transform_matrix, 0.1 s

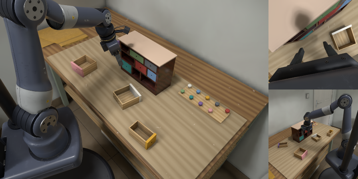R 428 253 147, 27 1 -96, 4 -100 0, 70. Base. Camera 225 -510 747, 25 65 -72, 94 -35 1
matrix: 0.962 0.045 0.270 0.428 0.044 -0.999 0.009 0.253 0.270 0.003 -0.963 0.147; gripper: 0.070
base: 0.000 0.000 0.000

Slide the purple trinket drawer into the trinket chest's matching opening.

matrix: 0.954 -0.231 0.192 0.411 -0.227 -0.973 -0.041 0.313 0.196 -0.004 -0.981 0.149
